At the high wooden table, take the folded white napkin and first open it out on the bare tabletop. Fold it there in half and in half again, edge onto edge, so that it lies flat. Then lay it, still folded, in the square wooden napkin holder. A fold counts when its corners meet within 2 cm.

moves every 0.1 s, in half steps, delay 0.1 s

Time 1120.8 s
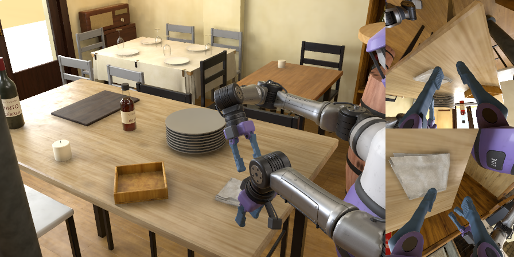C525 R537650493526582450566447447056e563630586 L528661450485591539418511444030e576609359

R508502471514484511500e480440468
R507504477515486513500e485442469
R503504483517488512500e493436472
R500504491517490512500e498438472
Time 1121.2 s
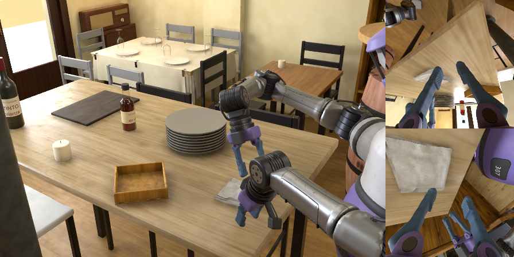C525 R538651486524590463577459450056e559617579 L528660450485591539418511444030e576609359

R496502497518492514500e503440474
R495502503518492514500e507440477
R492500506517494512500e511440477
R489500510514496511500e515446480
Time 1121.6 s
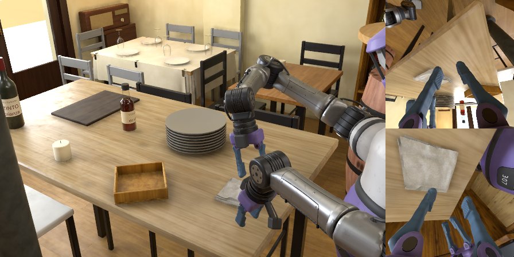C525 R537652486517596477583474451056e559603573 L528660450485591539418511444030e576609359

R488498512514498511500e515452481
R490496516514500511500e516456483
R488496517514500511500e517458485
R488494517513500509500e517462485
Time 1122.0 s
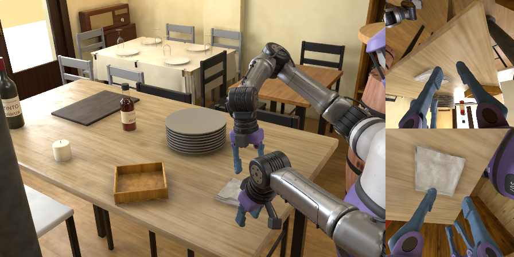C525 R535651489509599488585486449056e562592569 L528660450485591539418511444030e576609359

R490494516511502508500e518466487
R490494516508502507500e517472489
R491494513508500507500e515476490
R493494512507502505500e512480492
